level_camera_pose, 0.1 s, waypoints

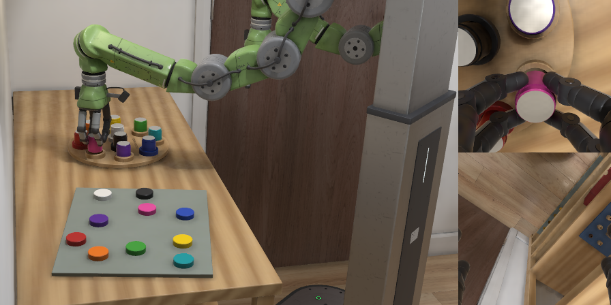R 118 662 2167, 0 100 0, -60 0 -80, 126, tips 18 -74 147, 18 74 147, -18 74 147, -18 -74 147. L -307 742 1821, 0 100 0, -19 0 -98, 12, tips 19 14 145, 18 -13 145, -18 -13 145, -18 14 145. Base. Camera 802, 2 39 92, 100 -5 0
R529666792500600500440500420126t500500500i500500500m500500500r500500500 L423685705500600500481500402012t500500500i500500500m500500500r500500500 B500500500

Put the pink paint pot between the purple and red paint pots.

L423688705500600500481500402000t499483492i500526486m501524488r501474487
